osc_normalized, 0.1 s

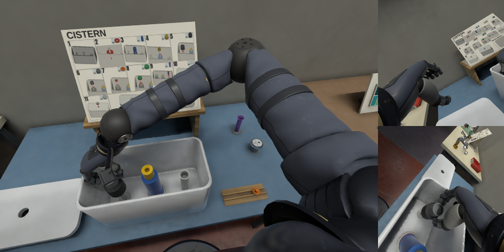R 413 84 194, -2 -8 -100, 32 94 -8, 46, tips 15 16 124, 24 78 126, 6 75 125, -10 41 66, -21 40 59. L 429 380 364, 47 -36 -81, -77 28 -57, 65, tips 15 -6 124, 21 -86 126, 4 -87 126, -13 -87 122, -27 -87 110. Base. Head -26 49. Camera 120 -35 670, 59 -28 -76, -44 -90 0

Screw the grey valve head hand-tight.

[0.000, 0.000, 0.000, 0.004, -0.001, 0.226, 0.02, 0.000, 0.000, 0.000, 0.000, 0.000, 0.000, -0.004, 0.006, -0.001, 0.000, 0.000, 0.000, 0.000, 0.000, 0.000, 0.000, 0.000, 0.000, 0.000, 0.000, 0.000, -0.36, 0.000, 0.000, 0.000, 0.000, 0.000, 0.000, 0.000, 0.000, 0.000, 0.000, 0.000, 0.000, 0.000, 0.000, 0.000, 0.000, 0.000, 0.000, 0.000, 0.000]
